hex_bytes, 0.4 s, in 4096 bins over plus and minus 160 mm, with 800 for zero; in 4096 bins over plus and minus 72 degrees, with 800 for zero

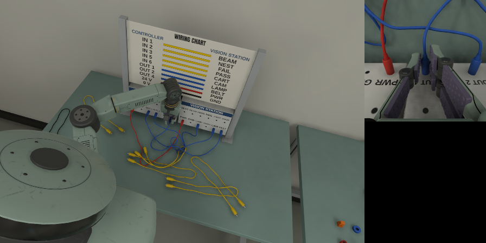R 52 969 853, 4 98 17, -97 0 25, 13. Base. Camera 1041, 9 75 66, 99 -12 0

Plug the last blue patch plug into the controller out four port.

800808801800800800CBA800800800
